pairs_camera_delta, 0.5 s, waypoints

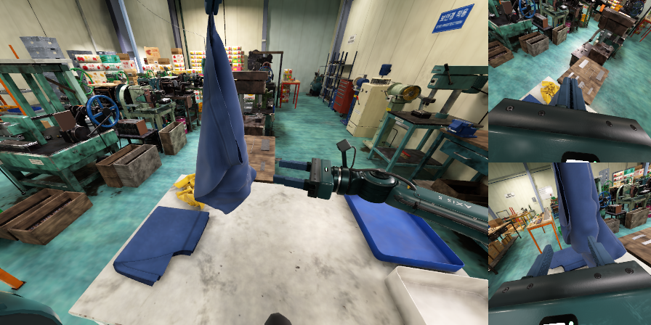R 99 23 438, -93 -14 35, 37 -49 79, 67. L -66 -318 328, -31 -5 95, 94 -18 29, 3. Base. Head 10 32. Camera 652, 0 -85 -53

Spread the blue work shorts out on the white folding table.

R: position x=-31 y=-24 z=+10 rotation rx=+0.7 ry=-2.3 rz=+0.4 grip=-6 | L: position x=+0 y=+0 z=-1 rotation rx=+0.2 ry=+0.0 rz=+0.0 grip=-2
